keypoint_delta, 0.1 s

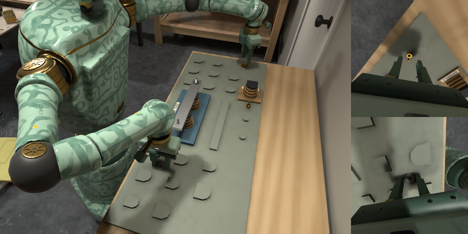R -48 665 470, 0 100 0, -95 0 31, 33. L 313 624 1017, 0 100 0, 24 0 -97, 37. Base. Camera 686, 0 70 71, 100 0 0

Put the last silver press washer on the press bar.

R499500500479499507523499492 L500500500 B500500500
